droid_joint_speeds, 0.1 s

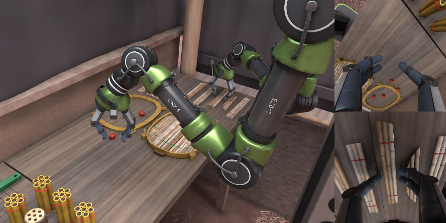R joints 46 -13 115 26 -71 139, 357 -444 24, 0 0 -100, -99 11 0, 36, tips 0 -27 145, 12 26 146, -12 26 146. L joints -5 3 125 -22 -93 -152, 493 223 168, 0 0 -100, 87 50 0, 36, tips 0 27 145, 12 -26 147, -12 -26 146. Torso joints 645. Base. Camera 91 787 675, 34 -78 -53, -90 -43 5

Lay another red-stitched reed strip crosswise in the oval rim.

[0.00, 0.00, -0.04, 0.00, 0.04, -0.02, 0.72, 0.000, 0.000, 0.000, 0.000, 0.000, 0.000, 0.000, 0.000, 0.000, 0.00, 0.00, 0.00, 0.00, 0.00, 0.00, 0.71, 0.000, 0.000, 0.000, 0.000, 0.000, 0.000, 0.000, 0.000, 0.000, 0.000, 0.000, 0.000, 0.00]
